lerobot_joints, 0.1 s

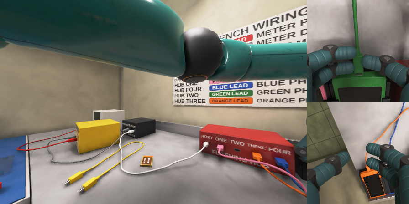R joints 111 108 -68 115 113 -100 -35, 393 -389 217, 0 0 -100, 32 95 0, 23, tips 0 -20 146, 12 19 147, -12 19 147. L joints 114 5 -70 40 -93 91 139, 544 -135 36, -5 -1 -100, 17 99 -2, 6, tips 0 13 129, 12 -10 130, -12 -11 131. Torso joints 407. Base. Head 36 0. Camera 171 53 188, 81 59 0, 59 -81 0
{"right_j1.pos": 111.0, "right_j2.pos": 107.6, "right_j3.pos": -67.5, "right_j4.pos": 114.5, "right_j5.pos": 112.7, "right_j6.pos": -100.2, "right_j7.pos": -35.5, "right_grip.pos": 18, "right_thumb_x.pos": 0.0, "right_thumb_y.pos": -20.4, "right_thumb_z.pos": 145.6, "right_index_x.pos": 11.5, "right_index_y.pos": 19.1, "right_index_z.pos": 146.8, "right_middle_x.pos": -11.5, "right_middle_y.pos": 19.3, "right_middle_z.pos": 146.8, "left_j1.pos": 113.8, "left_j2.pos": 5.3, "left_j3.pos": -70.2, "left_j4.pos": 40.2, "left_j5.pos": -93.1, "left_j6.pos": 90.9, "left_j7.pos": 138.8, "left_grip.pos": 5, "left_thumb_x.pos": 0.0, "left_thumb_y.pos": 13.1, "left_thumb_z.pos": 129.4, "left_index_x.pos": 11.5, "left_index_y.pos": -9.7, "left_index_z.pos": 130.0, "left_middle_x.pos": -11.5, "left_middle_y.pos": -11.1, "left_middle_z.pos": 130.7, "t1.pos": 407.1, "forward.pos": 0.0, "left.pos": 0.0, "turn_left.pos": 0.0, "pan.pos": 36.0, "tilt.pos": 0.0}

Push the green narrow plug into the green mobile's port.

{"right_j1.pos": 110.9, "right_j2.pos": 107.4, "right_j3.pos": -67.6, "right_j4.pos": 114.3, "right_j5.pos": 112.7, "right_j6.pos": -100.2, "right_j7.pos": -35.5, "right_grip.pos": 18, "right_thumb_x.pos": 0.0, "right_thumb_y.pos": -20.4, "right_thumb_z.pos": 145.9, "right_index_x.pos": 11.5, "right_index_y.pos": 19.3, "right_index_z.pos": 146.7, "right_middle_x.pos": -11.5, "right_middle_y.pos": 19.1, "right_middle_z.pos": 146.9, "left_j1.pos": 114.2, "left_j2.pos": 4.3, "left_j3.pos": -70.2, "left_j4.pos": 37.3, "left_j5.pos": -93.2, "left_j6.pos": 90.8, "left_j7.pos": 137.0, "left_grip.pos": 0, "left_thumb_x.pos": 0.0, "left_thumb_y.pos": 6.8, "left_thumb_z.pos": 125.4, "left_index_x.pos": 11.5, "left_index_y.pos": -3.7, "left_index_z.pos": 127.0, "left_middle_x.pos": -11.5, "left_middle_y.pos": -4.1, "left_middle_z.pos": 127.7, "t1.pos": 407.1, "forward.pos": 0.1, "left.pos": 0.1, "turn_left.pos": 0.0, "pan.pos": 35.9, "tilt.pos": 0.0}
